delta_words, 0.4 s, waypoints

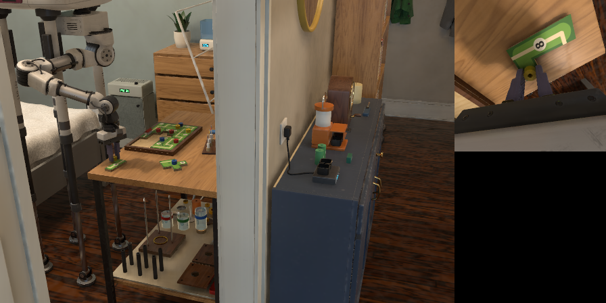R -476 816 1930, 0 100 0, -67 0 -74, 21. Base. Camera 820, -1 38 92, 100 1 0

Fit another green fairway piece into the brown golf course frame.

R up 11 close 19
